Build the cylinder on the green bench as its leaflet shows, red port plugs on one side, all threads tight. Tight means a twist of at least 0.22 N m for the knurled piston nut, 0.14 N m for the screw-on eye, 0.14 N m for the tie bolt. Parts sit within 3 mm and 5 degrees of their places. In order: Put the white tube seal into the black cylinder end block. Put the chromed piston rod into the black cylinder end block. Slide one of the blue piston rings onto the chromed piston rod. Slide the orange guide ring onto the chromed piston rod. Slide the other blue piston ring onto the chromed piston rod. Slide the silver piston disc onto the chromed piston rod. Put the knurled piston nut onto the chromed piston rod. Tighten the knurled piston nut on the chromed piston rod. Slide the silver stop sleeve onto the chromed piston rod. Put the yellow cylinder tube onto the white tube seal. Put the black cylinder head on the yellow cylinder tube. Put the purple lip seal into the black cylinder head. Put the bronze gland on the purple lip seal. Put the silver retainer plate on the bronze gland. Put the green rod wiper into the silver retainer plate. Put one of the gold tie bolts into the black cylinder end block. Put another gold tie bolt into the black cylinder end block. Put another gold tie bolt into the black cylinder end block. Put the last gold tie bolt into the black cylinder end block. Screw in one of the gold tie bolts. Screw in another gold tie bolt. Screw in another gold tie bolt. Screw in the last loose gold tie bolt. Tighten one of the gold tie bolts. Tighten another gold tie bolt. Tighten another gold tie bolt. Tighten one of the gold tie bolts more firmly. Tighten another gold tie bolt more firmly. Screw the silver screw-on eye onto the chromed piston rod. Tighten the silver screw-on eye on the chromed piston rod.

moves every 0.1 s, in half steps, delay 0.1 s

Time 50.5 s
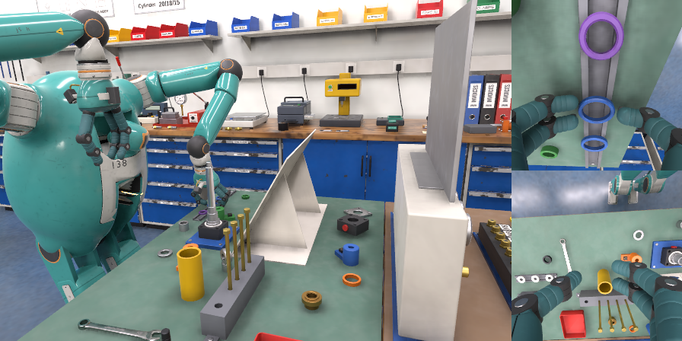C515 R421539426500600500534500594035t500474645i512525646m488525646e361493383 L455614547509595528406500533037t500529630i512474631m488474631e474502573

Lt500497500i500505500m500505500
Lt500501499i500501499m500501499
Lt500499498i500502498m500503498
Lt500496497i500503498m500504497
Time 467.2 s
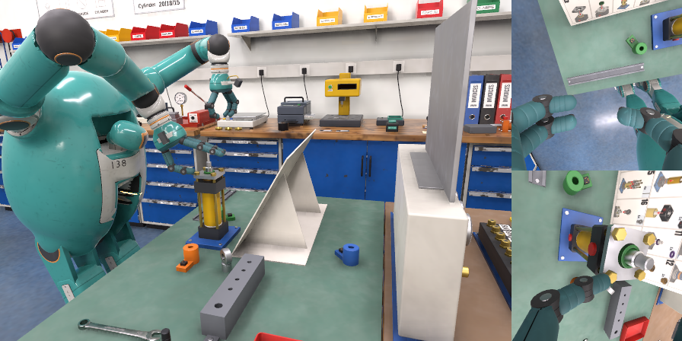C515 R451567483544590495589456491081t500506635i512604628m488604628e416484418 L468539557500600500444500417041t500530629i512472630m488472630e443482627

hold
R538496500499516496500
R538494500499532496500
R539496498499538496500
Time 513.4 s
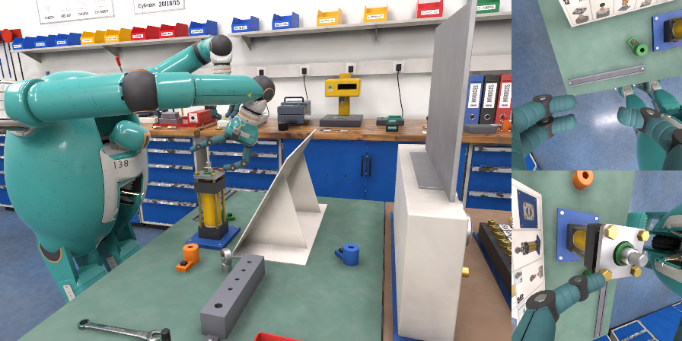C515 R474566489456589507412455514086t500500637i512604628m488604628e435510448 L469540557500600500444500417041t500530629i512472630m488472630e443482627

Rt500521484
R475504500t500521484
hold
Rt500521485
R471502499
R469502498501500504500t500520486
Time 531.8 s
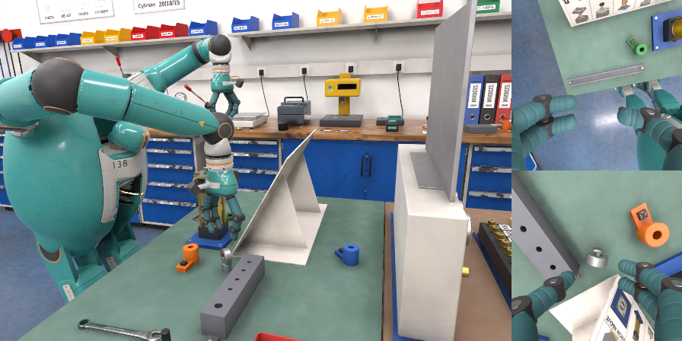C515 R476589441500600500435500576052t500465645i512534647m488534647e414505407 L469540557500600500444500417041t500530629i512472630m488472630e443482627

R502508501500544500500e503500503
R500526500500526500500e505512504
R501528498500508500500e504514501
R500518500
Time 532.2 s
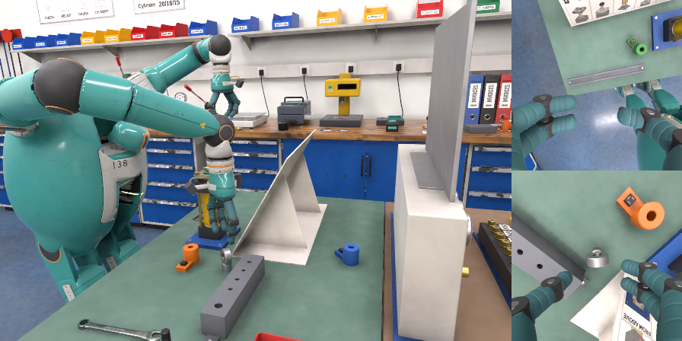C515 R476591441500600500457500590056t500463645i512536646m488536646e415505408 L469540557500600500444500417041t500530629i512472630m488472630e443482627

hold
hold
hold
R500516500500490500500
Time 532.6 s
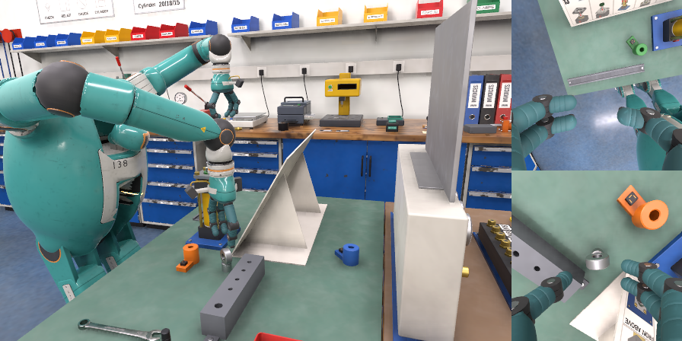C515 R476593441500600500457500590056t500463645i512536646m488536646e415506408 L469540557500600500444500417041t500530629i512472630m488472630e443482627

R500530500500482500500
R499536502500484500500
R499534502500490500500
R500532500
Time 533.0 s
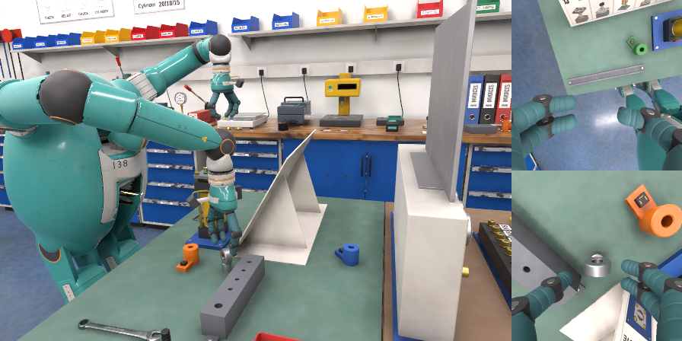C515 R476599442500600500448500585056t500463645i512536646m488536646e416510408 L469540557500600500444500417041t500530629i512472630m488472630e443482627

R500528500
R498522499
R498516499
hold
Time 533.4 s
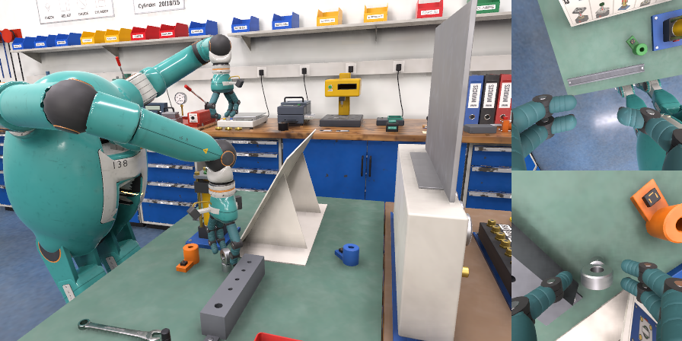C515 R476605441500600500447500585056t500463645i512536646m488536646e417514409 L469540557500600500444500417041t500530629i512472630m488472630e443482627

R499502502
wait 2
Rt500504500i500496500m500496500
Rt500505500i500495500m500495500
hold
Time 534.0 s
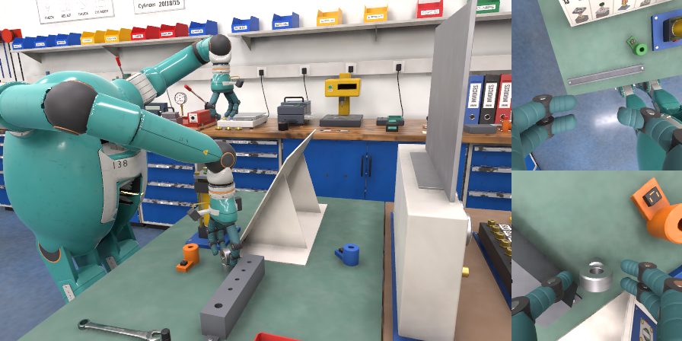C515 R476605442500600500447500585053t500464645i512535647m488534647e417514409 L469540557500600500444500417041t500530629i512472630m488472630e443482627

Rt500505500i500495500m500495500
Rt500505500i500495500m500495500
Ri500495500m500495500
Rt500505500i500495500m500495500
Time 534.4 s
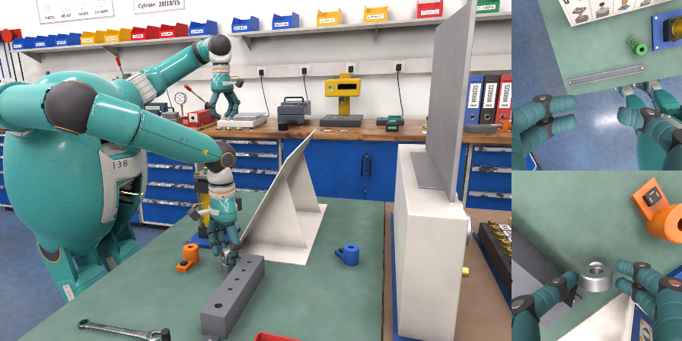C515 R476605442500600500447500585041t500470645i512529647m488529647e417514409 L469540557500600500444500417041t500530629i512472630m488472630e443482627

Rt500505500i500495500m500495500
Ri500495500m500495500
Rt500499500i500495500m500495500
Rt500501500i500499500m500499500
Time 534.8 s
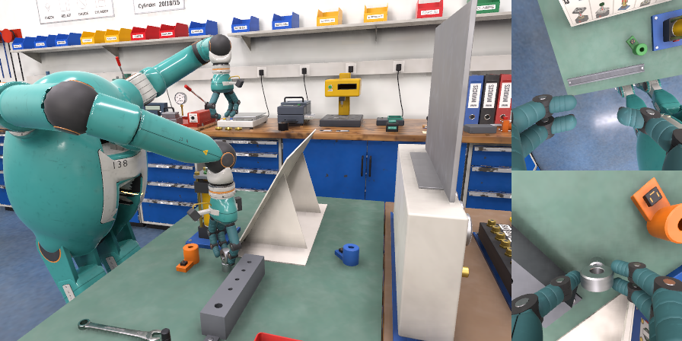C515 R476605442500600500447500585034t500473646i512524647m488524647e417514409 L469540557500600500444500417041t500530629i512472630m488472630e443482627

Rt500507498i500497499m500497499
Rt500513497i500494498m500494498
Rt500515495i500491497m500491497
hold
R500500500t500513496i500490497m500489497
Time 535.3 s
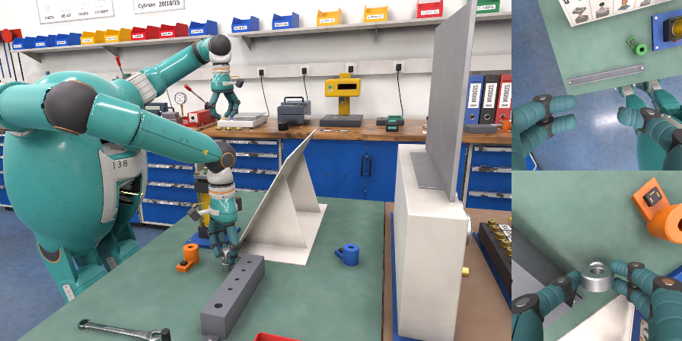C515 R476605442500600500447500585031t500475645i512523646m488523647e417514409 L469540557500600500444500417041t500530629i512472630m488472630e443482627

hold
hold
R502494501
R502486501
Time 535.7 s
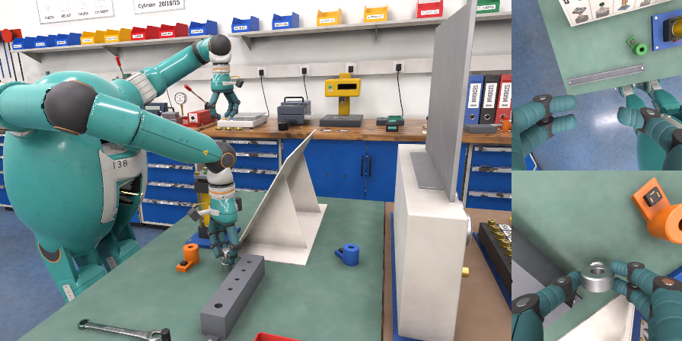C515 R476605442500600500447500585030t500476645i512523646m488523646e417514409 L469540557500600500444500417041t500530629i512472630m488472630e443482627

R501476498
R498468499500498500500e494476498
R495458509500490500500e496470499
R494448519500478500500e496468499
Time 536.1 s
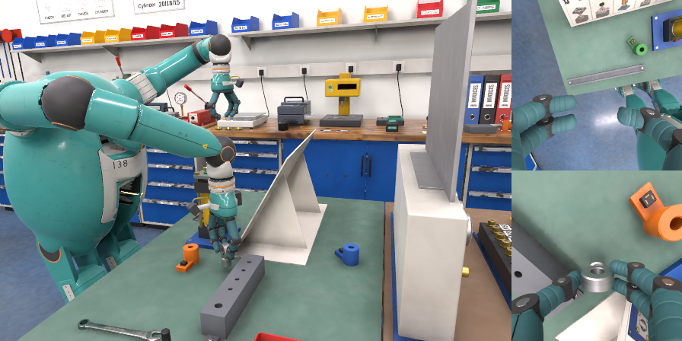C515 R476601441500600500447500585030t500476645i512523646m488523646e416511409 L469540557500600500444500417041t500530629i512472630m488472630e443482627

R492434531500464500500e496464501
R490416541500454500500e496454505
R486410546500448500500e497452509
R485410550499444502500e498456512
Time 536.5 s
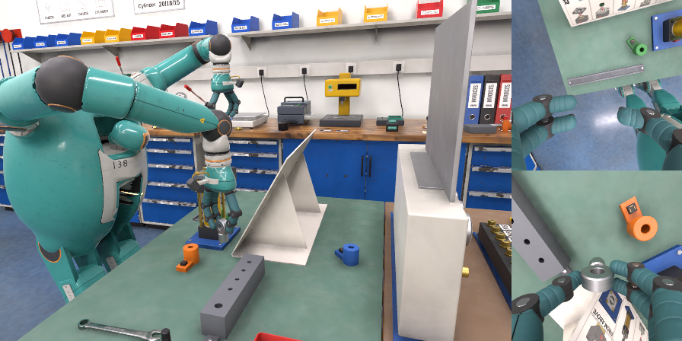C515 R474586448500600500427500569030t500476645i512523646m488523646e415503409 L469539557500600500444500417041t500530629i512472630m488472630e443482627

R486408552500444500500e501456517
R486410554502444501500e502458520
R486408552501444503500e503460522
R486408552499444502500e502462524
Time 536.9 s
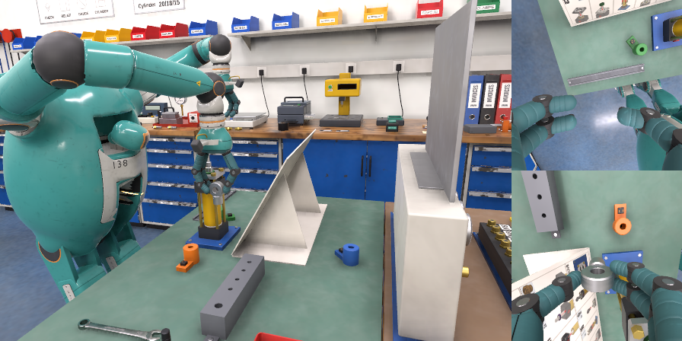C515 R471566459500600500405500532030t500476645i512523646m488523646e415493412 L469540557500600500444500417041t500530629i512472630m488472630e443482627

R484412552500444500500e504462527
R483416557500442500500
R478444571500444500500
R477472579500448500500
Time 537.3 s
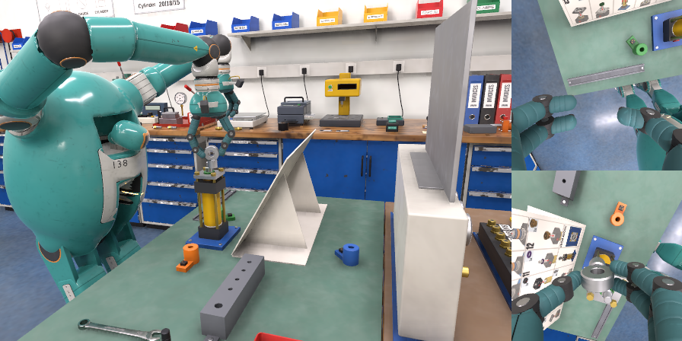C515 R467547471500600500401500488030t500476645i512523646m488523646e416485418 L469540557500600500444500417041t500530629i512472630m488472630e443482627

R480498565500458500500
R488510542500472500500e514500522
R493510521
R498502506502498501500
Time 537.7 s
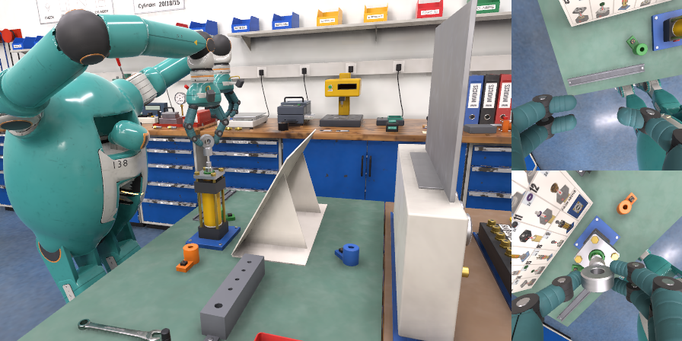C515 R464544484500600500409500459030t500476645i512523646m488523646e420484425 L469540557500600500444500417041t500530629i512472630m488472630e443482627

hold
hold
R500500500
R500504500498500499500
